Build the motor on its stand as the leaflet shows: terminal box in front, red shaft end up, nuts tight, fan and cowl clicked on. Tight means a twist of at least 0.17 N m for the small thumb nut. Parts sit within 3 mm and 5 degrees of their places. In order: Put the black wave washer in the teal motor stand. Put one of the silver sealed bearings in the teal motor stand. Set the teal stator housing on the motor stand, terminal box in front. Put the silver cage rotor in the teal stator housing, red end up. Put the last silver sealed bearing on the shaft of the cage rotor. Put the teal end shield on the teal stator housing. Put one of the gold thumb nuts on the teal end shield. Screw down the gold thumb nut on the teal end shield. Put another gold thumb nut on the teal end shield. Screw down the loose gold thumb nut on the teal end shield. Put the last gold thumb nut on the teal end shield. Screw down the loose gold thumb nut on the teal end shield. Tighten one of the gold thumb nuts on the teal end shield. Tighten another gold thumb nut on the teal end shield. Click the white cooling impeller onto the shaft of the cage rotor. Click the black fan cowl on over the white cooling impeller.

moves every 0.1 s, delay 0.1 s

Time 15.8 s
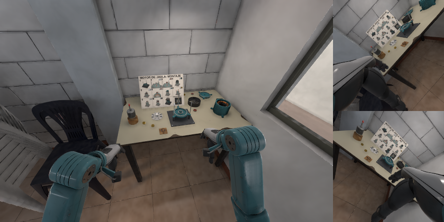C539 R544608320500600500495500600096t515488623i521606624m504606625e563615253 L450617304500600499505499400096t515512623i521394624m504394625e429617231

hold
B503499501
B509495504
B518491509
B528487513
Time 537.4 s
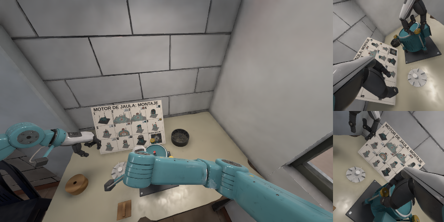C539 R473620306500600500475500597016t513525624i515568625m507545564e549595285 L415615319500600500430500428021t515478625i515429625m506456574e367559239

R500500500500498500500t501500500m500500506
R499500500500485500500m500500505
R498500500500469500500m500499504
R499500500500460500500m499500502
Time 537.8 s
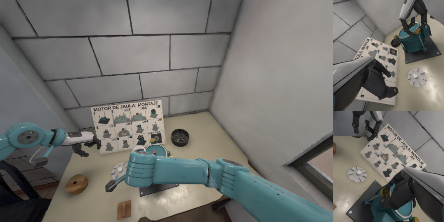C539 R472620306500600500467500594018t515524624i515570625m507544572e551595286 L415615319500600500430500428021t515478625i515429625m506456574e367559239

R500500500500460500500
R500499500500473501500
Re509494505
hold
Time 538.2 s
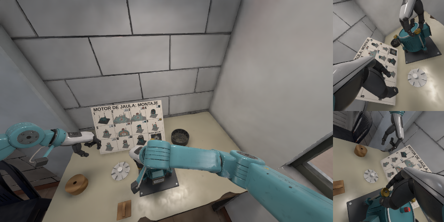C539 R472620305500600500425500566018t515524624i515570625m506544574e561591290 L415615319500600500430500428021t515478625i515429625m506456574e367559239

hold
R500500500
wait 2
Rt500504500i500496500
R500501499
Rt500504500i500495500
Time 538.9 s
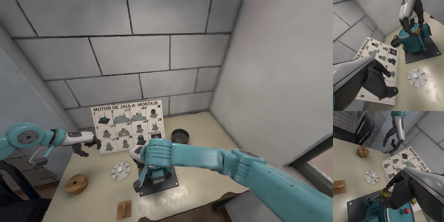C539 R472620305499600500424499565017t515525624i515569625m506544574e562590291 L415615319500600500430500428021t515478625i515429625m506456574e367559239

Rt500504500i500495500
Ri500495500
Rt500501499i500498499
Rt501505499i501494498m500500498
Rt501508498i501491497m500500497
hold
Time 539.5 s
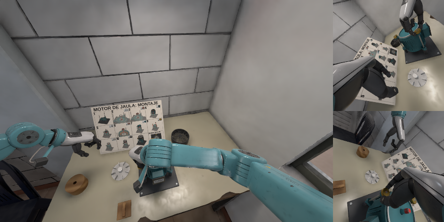C539 R472620305499600500424499565011t515528624i516565625m506544573e562590291 L415615319500600500430500428021t515478625i515429625m506456574e367559239

Rt501508498m500500497
Rm500500497
Rt501512497i502488497m500500497
R500499500500501500500t500508498i501491498m500500497
R500499500500505500500m500500497
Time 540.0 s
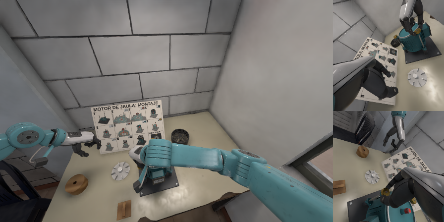C539 R472620305499600500424500565010t515529624i515564625m506544568e562590291 L415615319500600500430500428021t515478625i515429625m506456574e367559239

R499500499500511500500m500500497
R500500499500517500500t501508498m500500497
R500500500500523500500
R500500500500526500500m500501498
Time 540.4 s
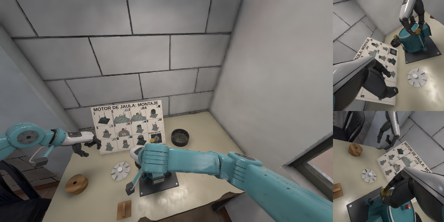C539 R472620305499600500438500578010t514529624i515564625m506544565e559592289 L415615319500600500430500428021t515478625i515429625m506456574e367559239

R500500500500526499500t503510497i502490497
R500500500500523499500t504512497i502488496
R500500499500519500500t506514496i502486495e484499498
R500499499501513500500t507517496i502484495
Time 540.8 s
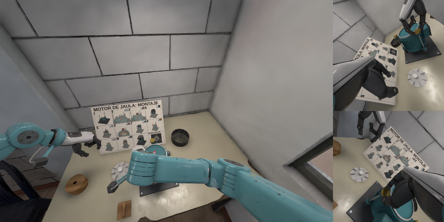C539 R472620305499600500469500595009t511530624i516563625m506545563e551595285 L415615319500600500430500428021t515478625i515429625m506456574e367559239

Rt508518495i502482494
Rt508519494i502481493
R500500500
Rt509519494
